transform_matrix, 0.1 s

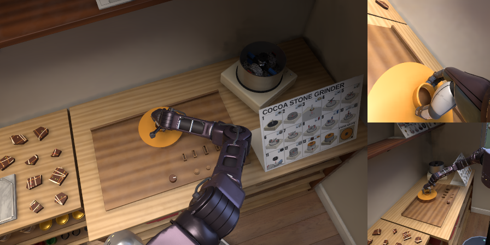R 515 -364 76, 0 0 -100, 96 -27 0, 48, tips 13 9 105, 20 69 106, 5 70 106, -8 33 49, -18 33 44. Base. Camera 0 -57 1156, 36 -31 -88, -74 -67 -7
matrix: 0.265 0.964 0.004 0.515 0.964 -0.265 -0.002 -0.364 -0.001 0.005 -1.000 0.076; gripper: 0.048; thumb: 0.013 0.009 0.105; index: 0.020 0.069 0.106; middle: 0.005 0.070 0.106; ring: -0.008 0.033 0.049; little: -0.018 0.033 0.044
base: 0.000 0.000 0.000

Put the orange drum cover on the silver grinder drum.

matrix: 0.273 0.962 0.003 0.515 0.962 -0.273 -0.001 -0.369 0.000 0.004 -1.000 0.082; gripper: 0.033; thumb: 0.014 0.033 0.101; index: 0.019 0.057 0.104; middle: 0.005 0.057 0.102; little: -0.017 0.033 0.044
